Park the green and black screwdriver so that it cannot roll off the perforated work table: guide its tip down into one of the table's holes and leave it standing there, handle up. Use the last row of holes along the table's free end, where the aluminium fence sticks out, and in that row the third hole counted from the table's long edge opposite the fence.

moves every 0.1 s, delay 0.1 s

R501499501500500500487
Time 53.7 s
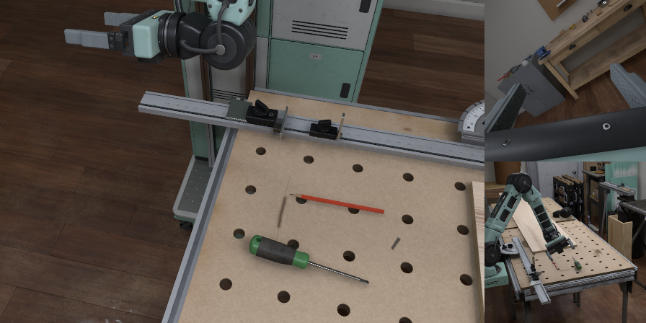C552 R438618409403507524524538589110e500537433

R502501499500500499500
R506503496499499496474
R512509489498497492500
R520514482497496487460
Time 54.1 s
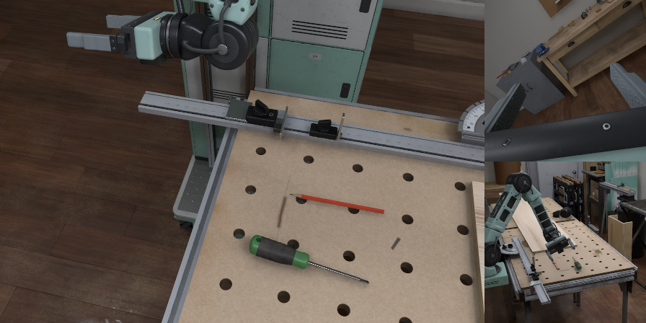C552 R440620407403512522525537589110e500536434

R526518477496495484500
R530519475495494482460
R533521473495494481500
R533522472495494481500
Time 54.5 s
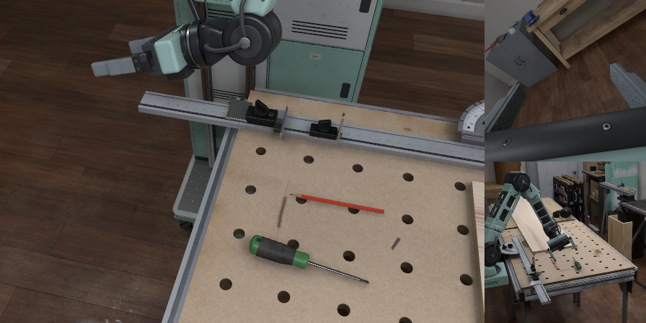C552 R452628397408536513527536589083e500535436

R535523471496494481460
R536521473496494481500
R537521472495494481500
R536521471495495481500
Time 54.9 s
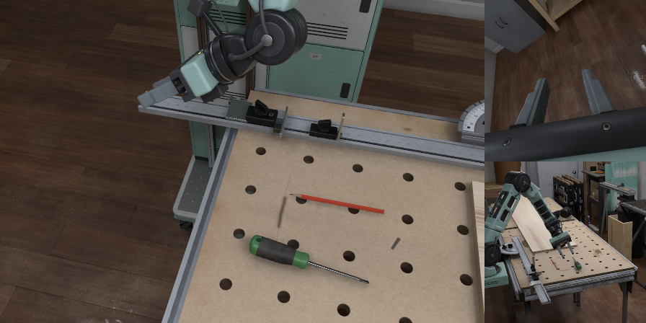C552 R467637385420560503529534589043e499535435

R536521470496495482500
R536520470496494482500
R536521472495494481500
R535523472495494481500
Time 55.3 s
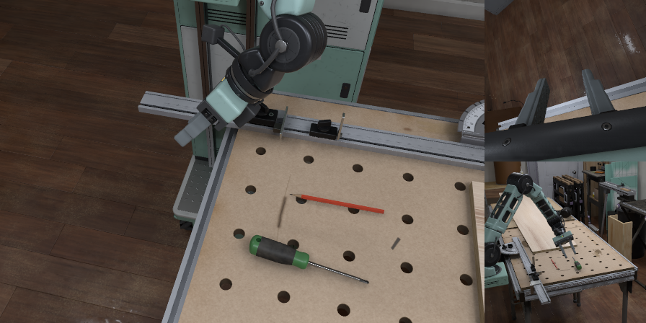C552 R480645374435576495530532590043e498537433

R533523474495494481500
R533522475495494481500
R531520476495494481500
R529520477495494481500
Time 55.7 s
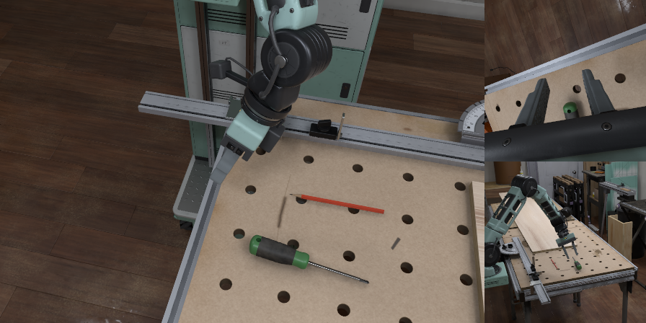C552 R496655361462591484531529590043e495541427

R527520479495494481500
R525520480496494481500
R522520481496494481500
R519519483496494481500
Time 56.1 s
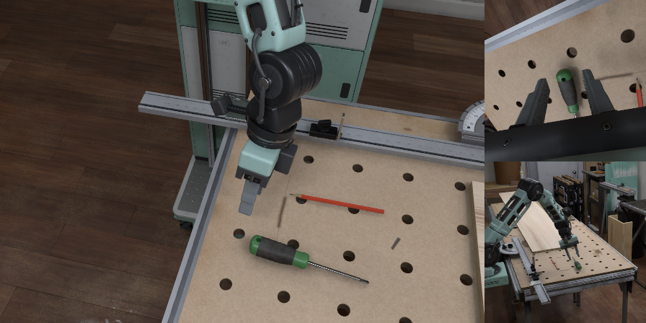C552 R506664352488596476532526591043e487546421

R516516488496495483500
R511514492496496485500
R507511495497497489500
R504506498498498493500
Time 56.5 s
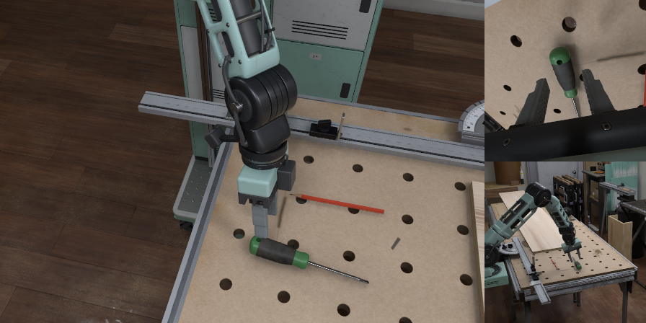C552 R511670348509595471531524592043e478551417

R503502499498498496500
hold
hold
hold
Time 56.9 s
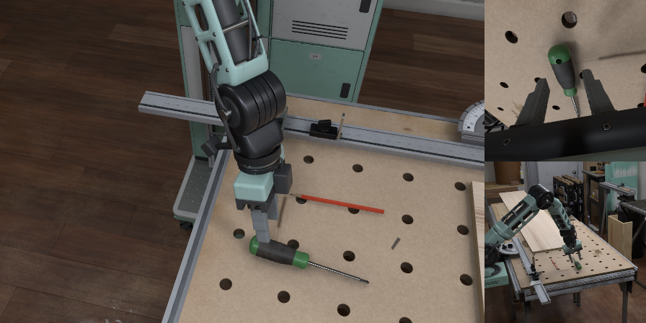C552 R511670347513594470531525592043e475552416

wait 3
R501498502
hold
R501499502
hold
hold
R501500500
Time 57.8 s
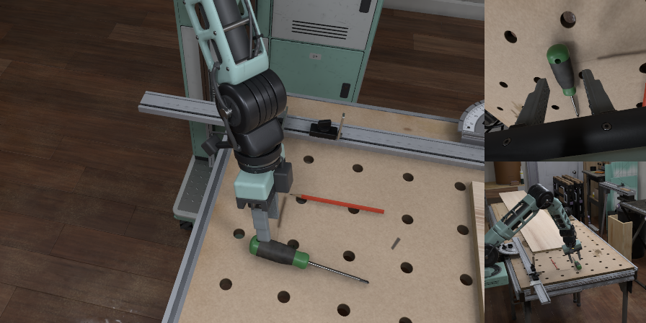C552 R512670348513594470531525592043e476552417

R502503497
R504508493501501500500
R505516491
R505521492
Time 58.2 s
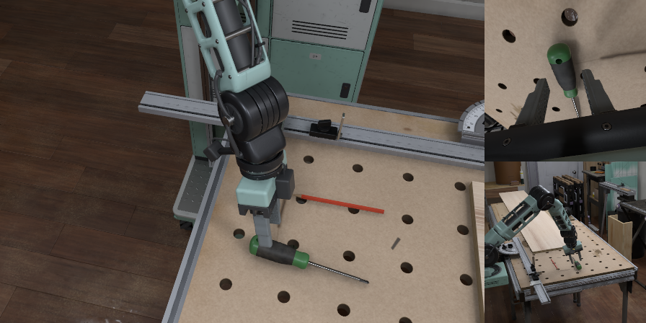C552 R513673346513595471531524592043e476554415

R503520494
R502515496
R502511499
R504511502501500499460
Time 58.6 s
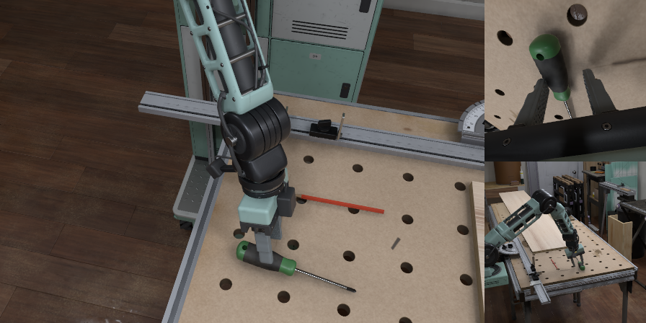C552 R513679342512594469532526591046e479560411

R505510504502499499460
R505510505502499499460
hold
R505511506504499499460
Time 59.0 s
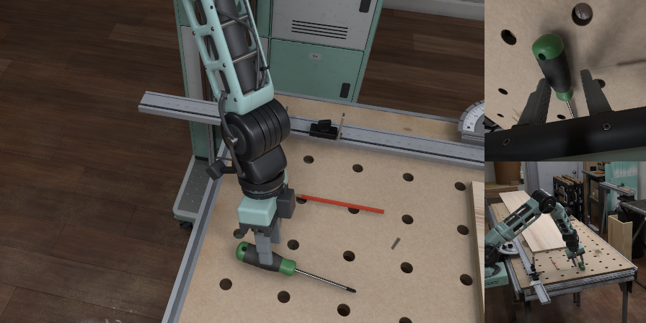C552 R513678341512594467532528591019e480559412

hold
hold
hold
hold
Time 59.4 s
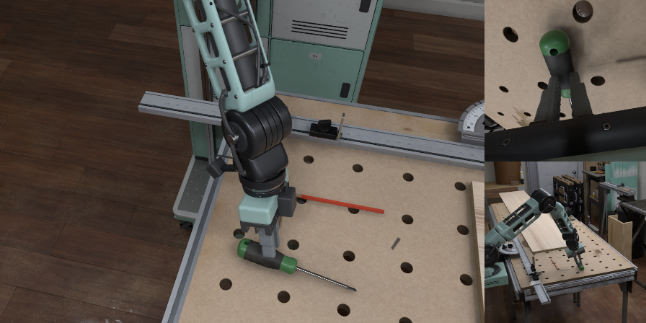C552 R513677341512594468531527591013e479559412

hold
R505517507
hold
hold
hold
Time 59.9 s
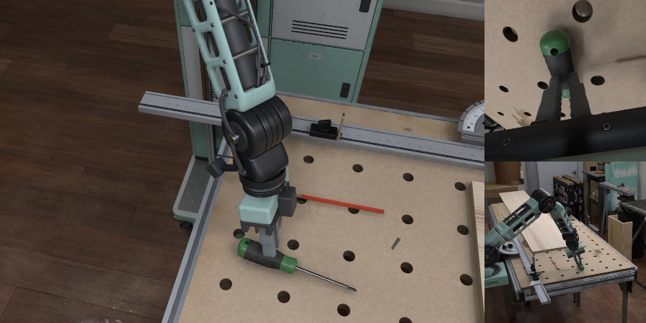C552 R513677341512594468532527591011e479559412

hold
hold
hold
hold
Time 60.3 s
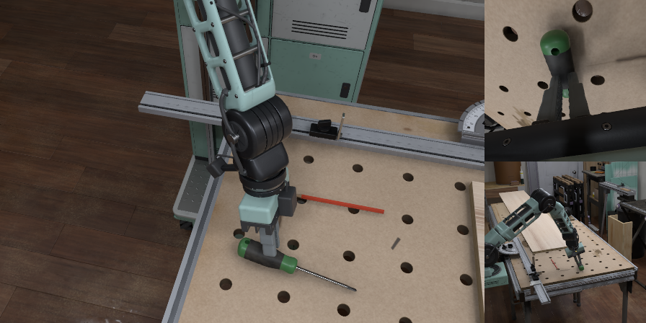C552 R513677341512594468532527591009e479559412

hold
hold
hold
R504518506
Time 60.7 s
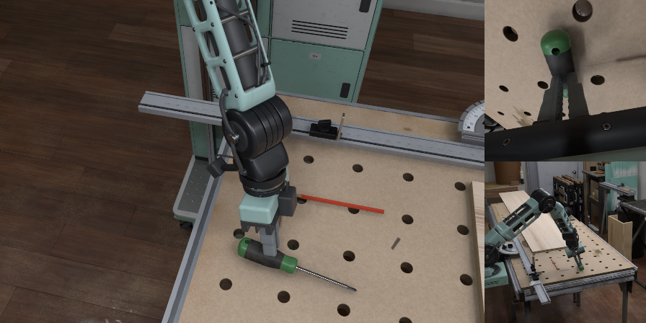C552 R513677341512594468531527591008e479559412

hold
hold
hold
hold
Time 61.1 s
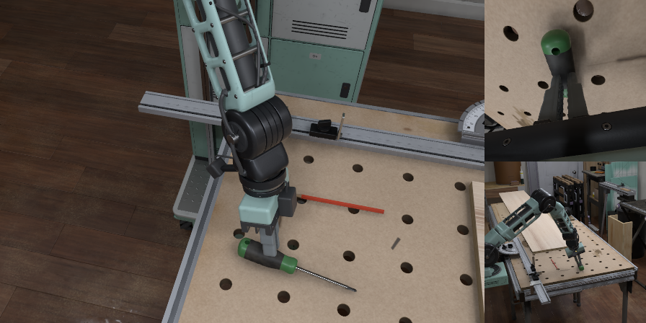C552 R513677341512594468531527591007e479559412

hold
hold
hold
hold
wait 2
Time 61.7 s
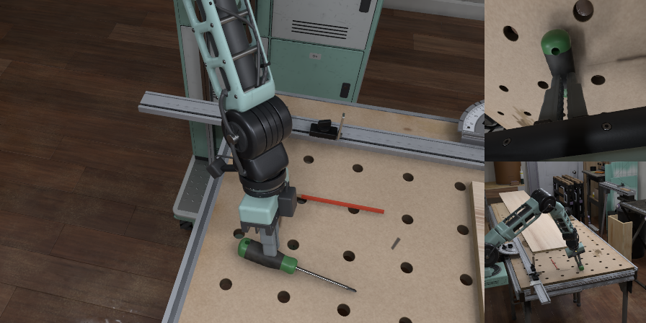C552 R513677341512594468531527591006e479559412

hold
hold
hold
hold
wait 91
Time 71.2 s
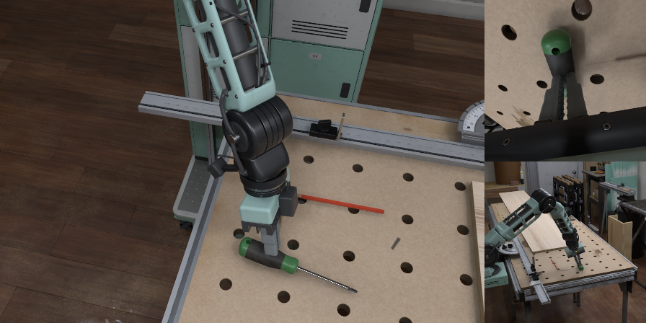C552 R513677341512594468531527591006e479559412

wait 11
R502508506
R501498506503500499538
R499489505
R496479503501502499500
R492480505500503500500
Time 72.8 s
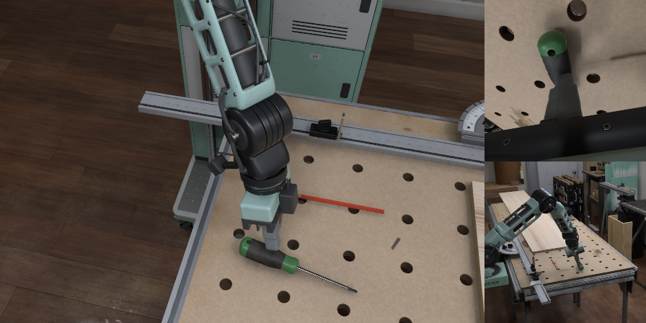C552 R513674343513595470532524592015e476556413

R488487507500504500500
R489493507500504500500
R491496505500503500500
R496497503
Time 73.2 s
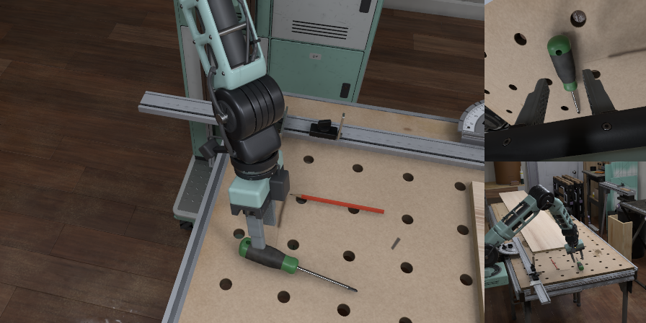C552 R509669345511595470537524590044e475552416

hold
hold
hold
R501506499
R502513497
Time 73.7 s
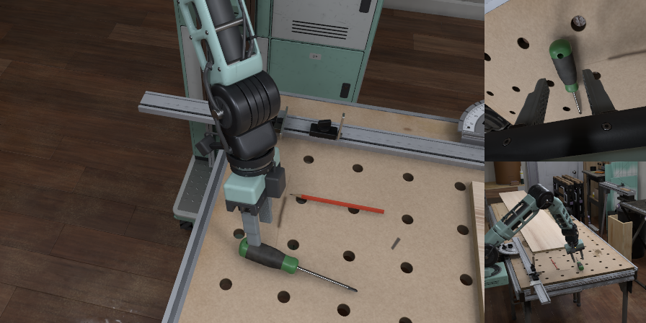C552 R508669345511595470537524590044e475552416

R503522494
R503525492500499500500
R502523493
R502515495
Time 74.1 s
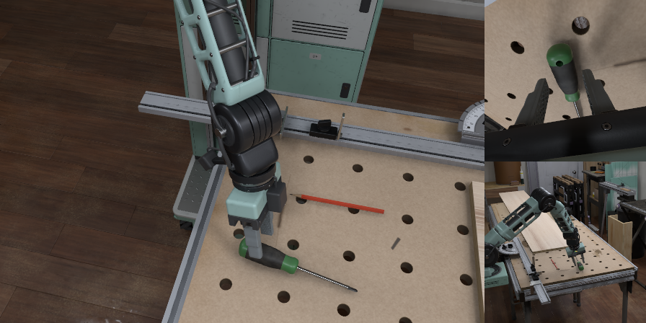C552 R509678342511595470536524590044e476560411

R502509498
R502505499
R501502500
hold
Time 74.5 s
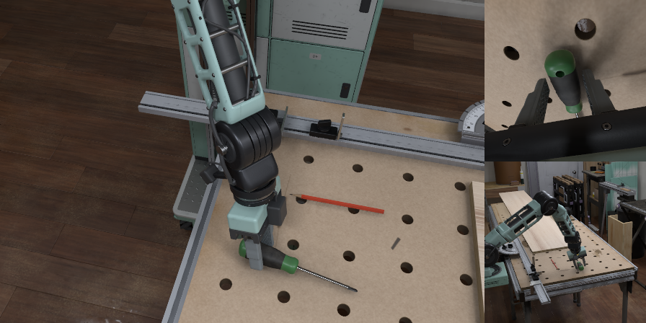C552 R509682341511595470536524590044e477562410

hold
R500499501500500500460
R500499501500500500460
R500500501500500500460
hold
R501499501
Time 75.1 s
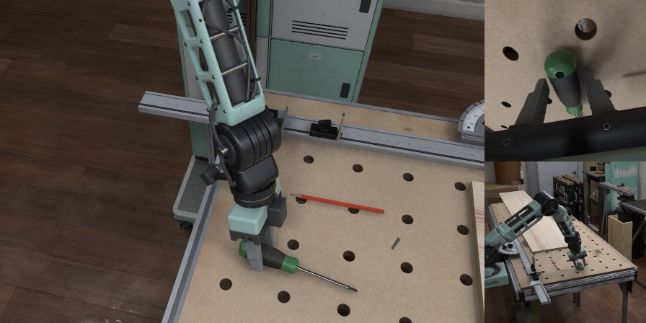C552 R509682341512595470536524590042e477562410

R501499501500500500468
hold
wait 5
R501489501
R500479501500500501500
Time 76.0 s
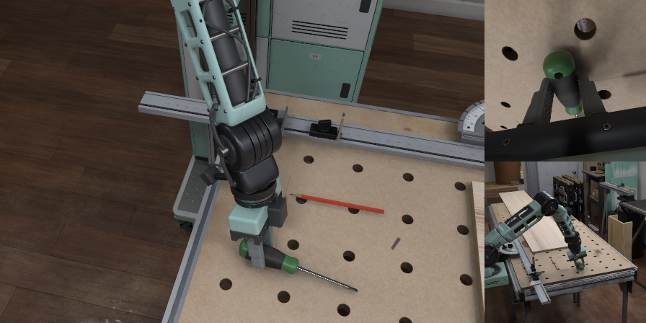C552 R510681341511595470536524590031e477562410

R498468501500498507500
R495465501501496514500e516479513
R494463499501494518500e521481512
R491466497501494520500e522486510
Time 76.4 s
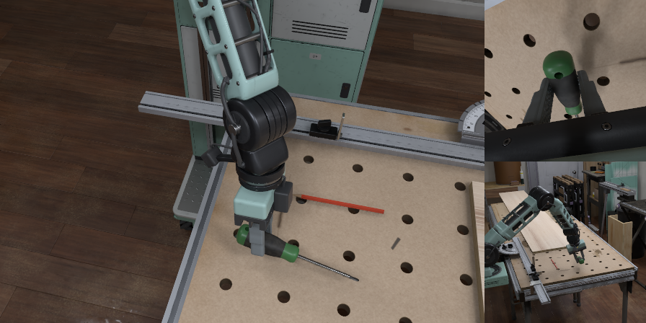C552 R508668341498596472527528592031e482554415

R491469496501494520500
R491471495501494520500
R491473495501494520500
R492475494501494519500
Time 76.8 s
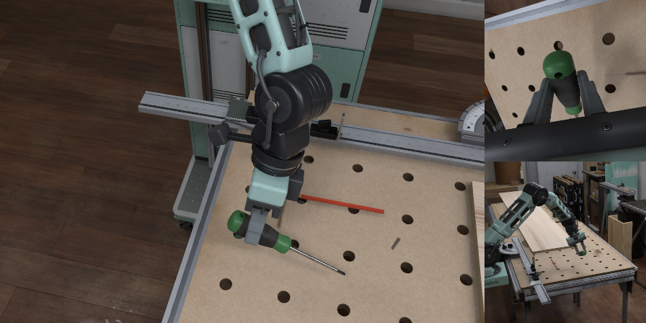C552 R504657339474592472511532594031e491551418

R492475494501494520500
R492476494501494519500
R491477495501494520500
R490478494501494520500
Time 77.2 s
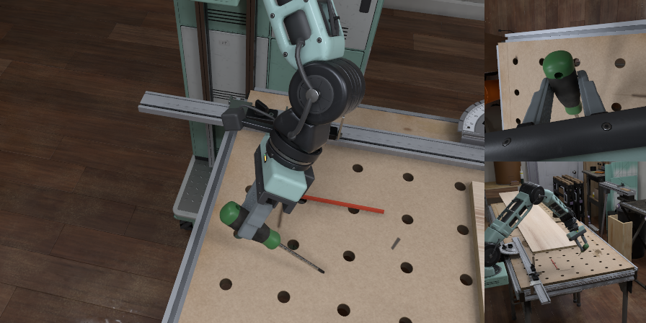C552 R501649336455584471496531595031e497551418

R491480494501494519500
R491482494502494519500
R492484495502494519500
R492486495501494520500
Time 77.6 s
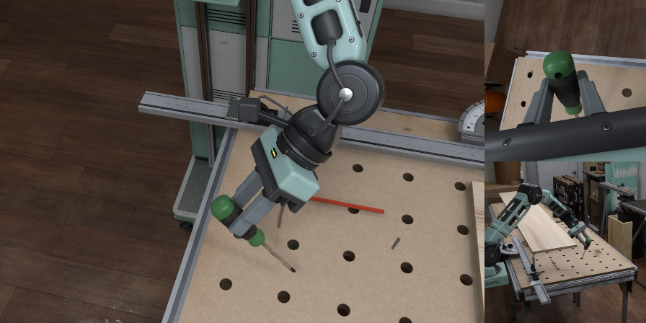C552 R496641333434568468478524595031e505554418

R493488494501494520500
R493493494501494519500
R494497495501493519500
R494501497501493519500
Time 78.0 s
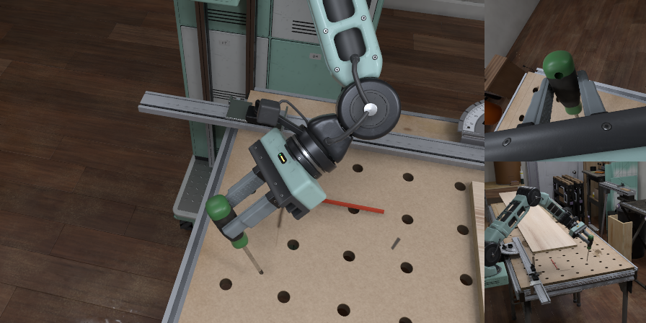C552 R493638330421549462464515592031e512559417

R497503498501494518500
R498504498501495517500
R499503499501496513500
R499502500500498508500
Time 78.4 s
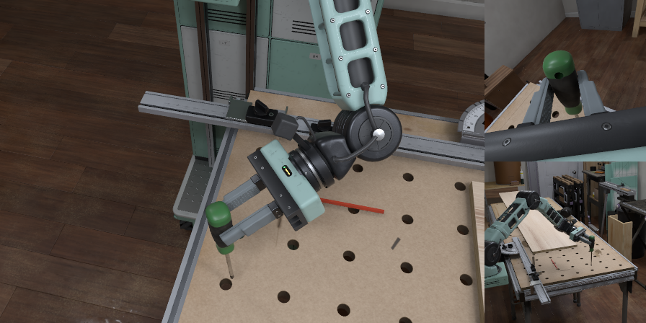C552 R491639329416532457456505590031e517564416

hold
hold
R501499502
hold
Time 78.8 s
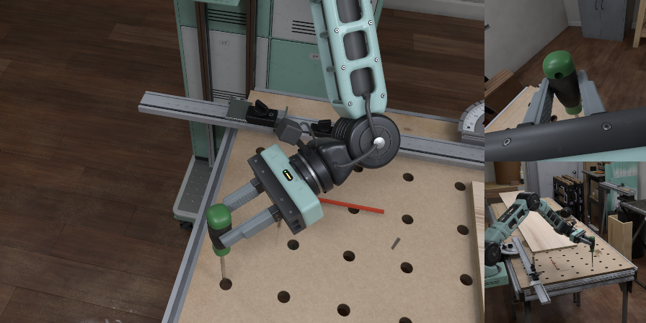C552 R491640329415528456455503589031e519567416

hold
R501501501
R501505501
R501510502
R500513502
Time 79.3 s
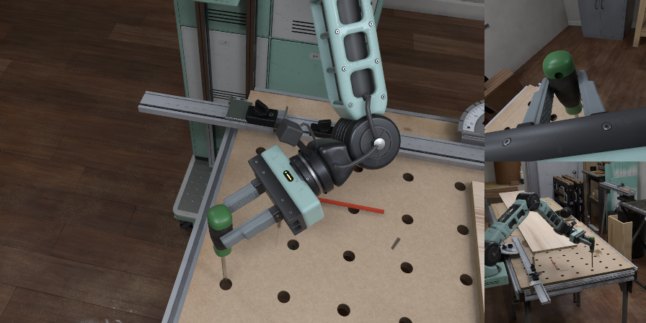C552 R491642329415528456455503589031e520568415

R500514501
R500515501
R501522501501499501500e500516493
R500529501
